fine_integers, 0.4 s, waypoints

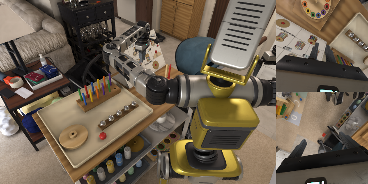R 298 -358 294, 0 0 -100, 0 100 0, 110. L 518 283 234, 0 0 -100, -91 41 0, 24. Base. Camera -483 281 858, 74 2 -67, 3 -100 0
29759,-35830,29401,0,31415,13,11000,51795,28342,23421,-17098,26350,-87,2383,0,0,0

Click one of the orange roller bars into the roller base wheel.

29770,-35835,29394,-1,31415,0,11000,47766,44076,22596,-18342,25493,-51,2352,-9,-2,1
